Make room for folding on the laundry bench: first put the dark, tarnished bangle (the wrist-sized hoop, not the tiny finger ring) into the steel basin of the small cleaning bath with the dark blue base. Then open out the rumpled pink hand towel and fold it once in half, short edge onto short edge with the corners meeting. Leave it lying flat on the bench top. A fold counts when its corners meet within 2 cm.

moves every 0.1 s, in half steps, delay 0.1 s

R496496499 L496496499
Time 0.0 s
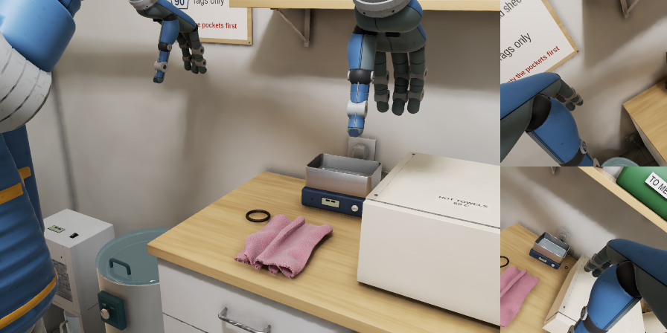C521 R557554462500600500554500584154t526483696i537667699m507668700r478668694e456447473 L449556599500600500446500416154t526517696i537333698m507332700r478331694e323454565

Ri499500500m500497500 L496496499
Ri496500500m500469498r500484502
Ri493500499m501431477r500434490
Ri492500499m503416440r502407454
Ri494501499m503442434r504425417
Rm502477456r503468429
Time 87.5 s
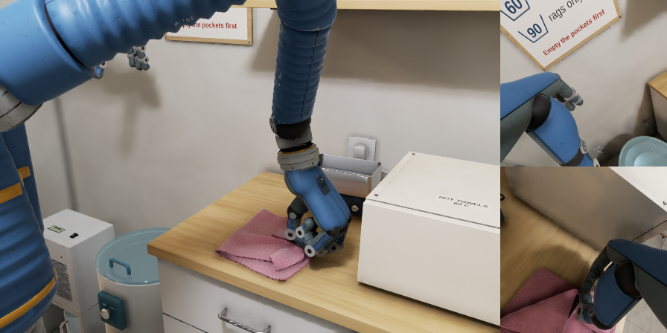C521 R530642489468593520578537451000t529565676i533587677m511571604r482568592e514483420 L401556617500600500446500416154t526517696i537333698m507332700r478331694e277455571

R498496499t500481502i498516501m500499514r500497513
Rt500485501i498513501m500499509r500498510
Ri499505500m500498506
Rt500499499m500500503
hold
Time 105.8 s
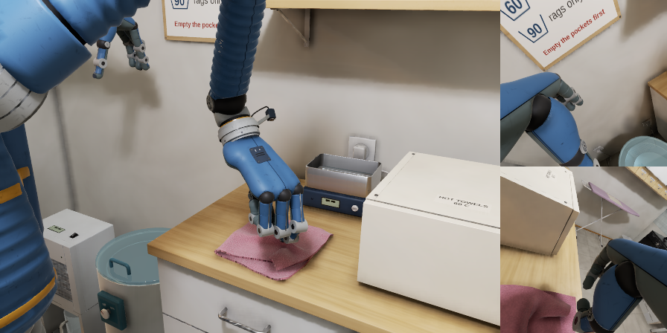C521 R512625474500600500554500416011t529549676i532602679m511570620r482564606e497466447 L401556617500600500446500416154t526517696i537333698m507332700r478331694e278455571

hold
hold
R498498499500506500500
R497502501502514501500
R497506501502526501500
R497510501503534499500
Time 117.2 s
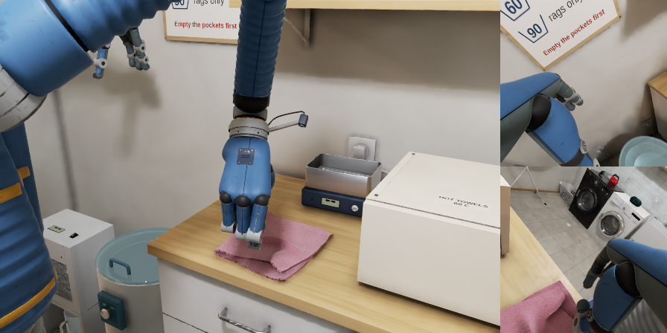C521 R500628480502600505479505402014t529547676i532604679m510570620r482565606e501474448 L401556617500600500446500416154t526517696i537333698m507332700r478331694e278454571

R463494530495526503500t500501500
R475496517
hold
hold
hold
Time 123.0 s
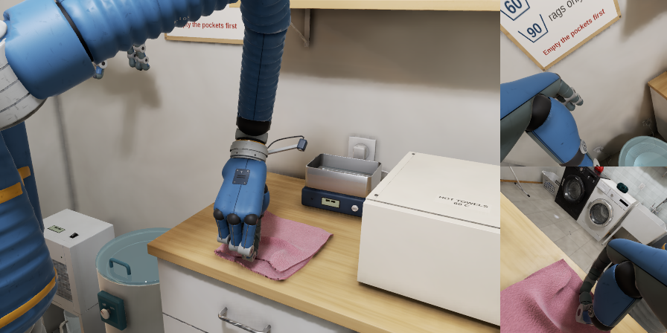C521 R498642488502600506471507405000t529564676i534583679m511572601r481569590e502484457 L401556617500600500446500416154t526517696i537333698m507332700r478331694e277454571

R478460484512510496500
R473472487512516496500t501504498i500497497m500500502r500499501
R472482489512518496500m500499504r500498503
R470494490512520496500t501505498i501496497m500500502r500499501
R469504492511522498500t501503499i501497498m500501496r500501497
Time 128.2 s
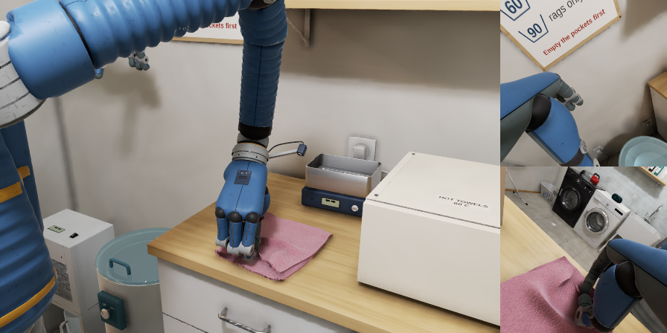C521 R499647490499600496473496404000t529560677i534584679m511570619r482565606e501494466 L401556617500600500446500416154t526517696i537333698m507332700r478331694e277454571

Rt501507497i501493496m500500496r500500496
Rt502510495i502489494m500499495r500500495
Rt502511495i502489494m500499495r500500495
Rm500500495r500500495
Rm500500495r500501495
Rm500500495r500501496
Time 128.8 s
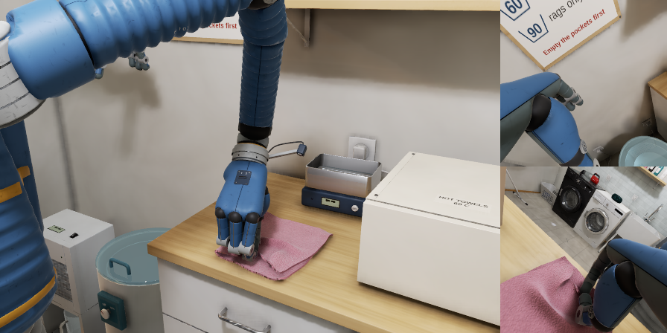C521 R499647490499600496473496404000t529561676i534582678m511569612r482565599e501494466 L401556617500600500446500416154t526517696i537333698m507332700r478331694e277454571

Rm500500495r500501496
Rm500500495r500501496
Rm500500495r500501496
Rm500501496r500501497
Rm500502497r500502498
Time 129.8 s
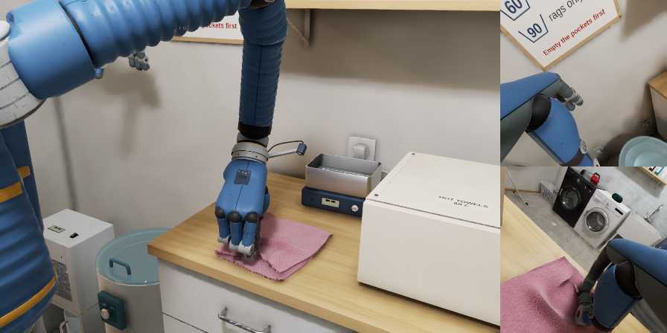C521 R498645490500600498473498404000t529561676i534582678m511572601r482569590e501490464 L401556617500600500446500416154t526517696i537333698m507332700r478331694e277454571

R484446480521502494500
R477452480519508494500
R477464482519516494500e503456454
R474476483516520495500
R473488487514522496500
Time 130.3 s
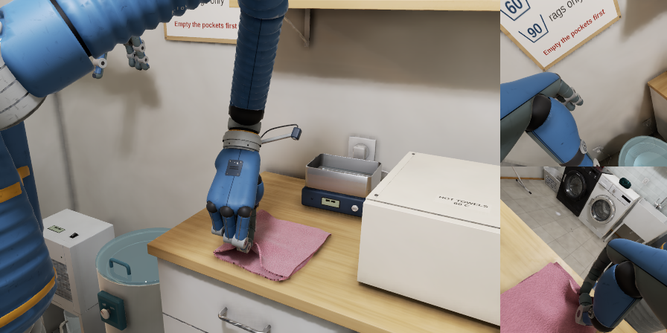C521 R495637487505599512469513406000t529561676i534581678m511572601r482569590e502478452 L401556617500600500446500416154t526517696i537333698m507332700r478331694e278454571

R470498488514522496500
R469510492509522497500
R472520495507520498500
R473526497504516499500
R477530501504514499500
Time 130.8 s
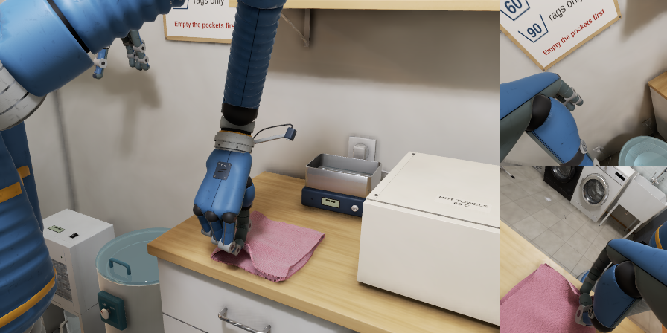C521 R491638486510598518456521413000t529561676i534581678m511572601r482569590e502476450 L401556617500600500446500416154t526517696i537333698m507332700r478331694e278454571

R481526500502510501500
R485516499502508501500
hold
hold
hold
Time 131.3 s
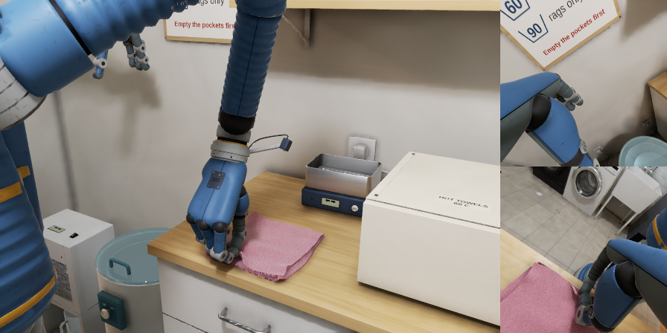C521 R488643486511598519451522416000t528561676i534581678m511572601r482569590e503479451 L401556617500600500446500416154t526517696i537333698m507332700r478331694e278454571

hold
hold
Rt502508496i501493495m500500501r500500501
Rt502499499i500505498m500501506r500497507
Rt501489501i498517500m499499513r500496511
Rt501485502i497521501m499498515r500498509
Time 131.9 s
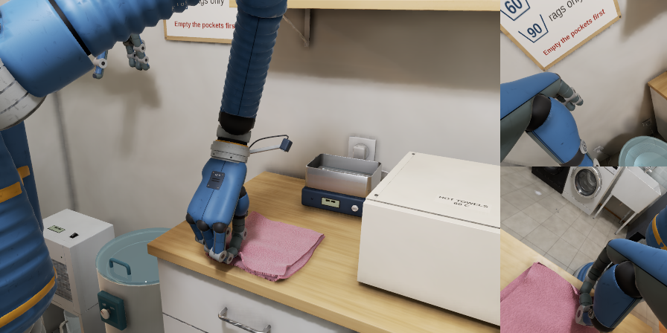C521 R488643486511598519451522416000t529561675i534585677m511572605r482567594e503479451 L401556617500600500446500416154t526517696i537333698m507332700r478331694e278454571

Rt500487501r500499509
Rt500494500m500499505r500499507
Rt500499499m500500503
hold
Rm500501501
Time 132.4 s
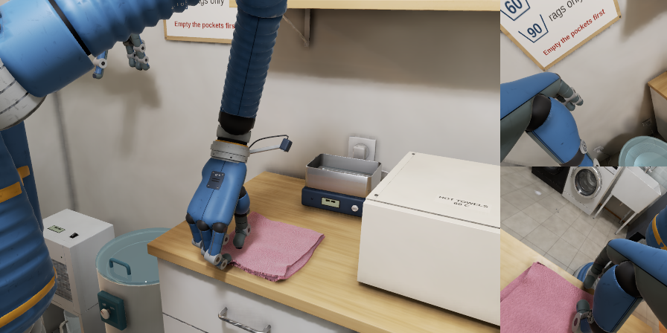C521 R488643486511598519451522416014t529547676i531604679m511570620r482564607e503479451 L401556617500600500446500416154t526517696i537333698m507332700r478331694e278454571

hold
Ri500499500
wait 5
R498488499
R498470499
R498446499
R497424501
R497418503498494499500
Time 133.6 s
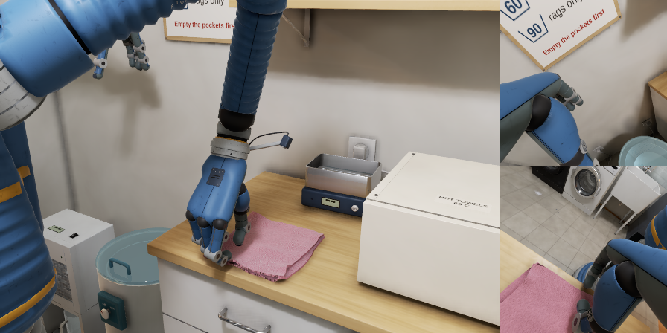C521 R488639486511598519451522416014t529547676i531604679m511570620r482564607e502475448 L401556617500600500446500416154t526517696i537333698m507332700r478331694e278454571

R497424508496484499500
R497438509494474498500
R498450512492464497500e471478530
R497460514490458499500e469484540
R497462514490454499500
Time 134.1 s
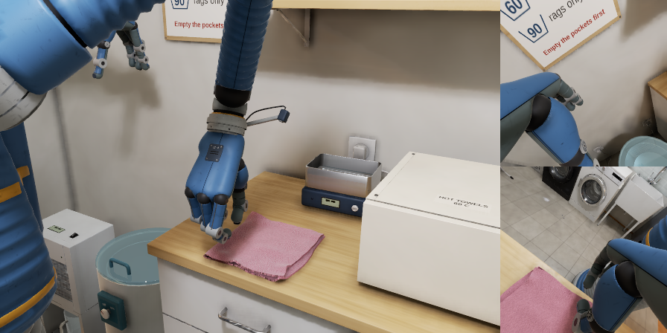C521 R488626488509598518463520409014t529547676i531604679m511570620r482564607e498468447 L401556617500600500446500416154t526517696i537333698m507332700r478331694e278455571

R495464515490452499500
R495462515491452497500
R495464515491452497500
R494462517491452497500
R496462518490452499500
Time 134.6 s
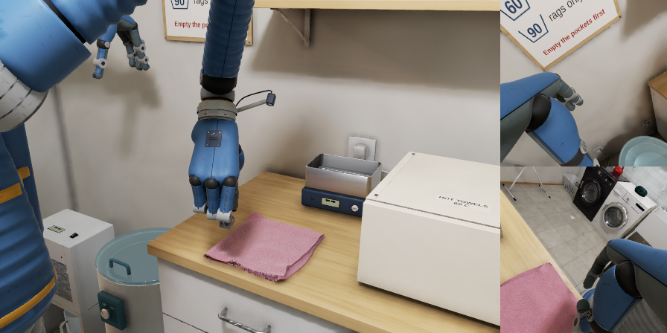C521 R487619491504599514493514401014t529547676i531604679m511570620r482564607e492464452 L401556617500600500446500416154t526517696i537333698m507332700r478331694e278455571

R496462518492452499500
R496462518492454499500
R494462517492454497500
R494462517491454497500
R494462517491452497500
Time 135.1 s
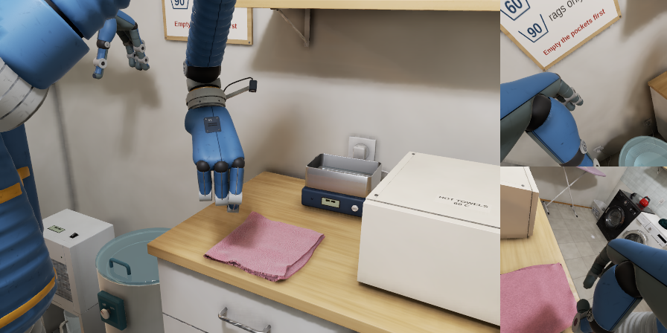C521 R486613494501600509524509403014t529547676i531604679m511570620r482564607e487459456 L401556617500600500446500416154t526517696i537333698m507332700r478331694e278455571

R494462517490452499500
R494462517490452499500
R494464517492456499500
R495466515492458497500
R496472511494464498500
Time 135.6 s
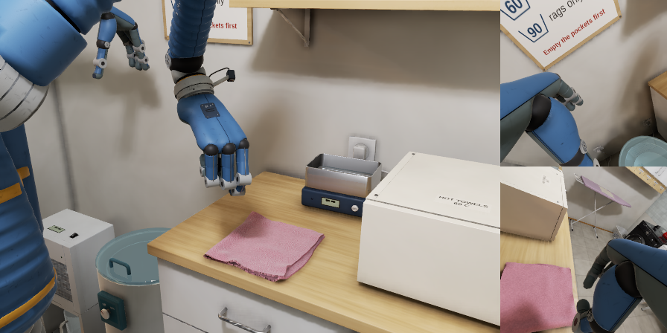C521 R486606497500600503553502415014t529547676i531604679m511570620r482564607e482455457 L401556617500600500446500416154t526517696i537333698m507332700r478331694e278455571

R497476509496472499500
R496484505496482499500
R499490504498490499500
R498494499
hold
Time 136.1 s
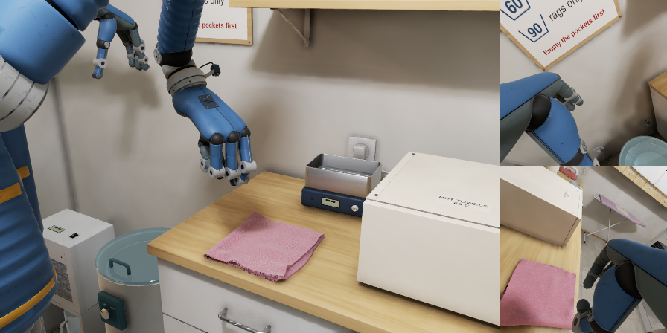C521 R485603499500600500566500425014t529547676i531604679m511570620r482564607e480453458 L401556617500600500446500416154t526517696i537333698m507332700r478331694e278455571

hold
hold
hold
hold
R499498496
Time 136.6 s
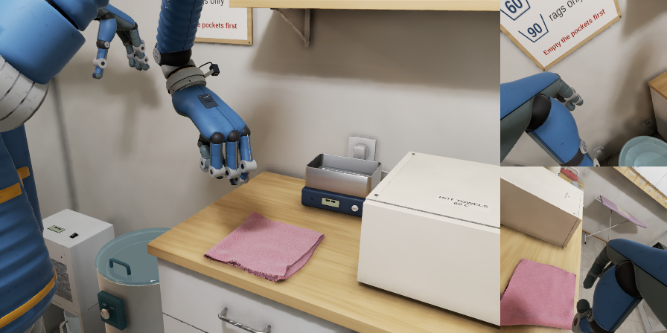C521 R485603499500600500566500425014t529547676i531604679m511570620r482564607e480453458 L401556617500600500446500416154t526517696i537333698m507332700r478331694e278455571

hold
hold
hold
hold
hold
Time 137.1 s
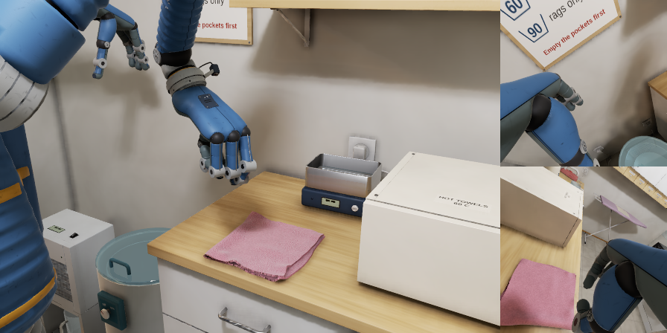C521 R485603499500600500566500425014t529547676i531604679m511570620r482564607e480453457 L401556617500600500446500416154t526517696i537333698m507332700r478331694e278455571

done
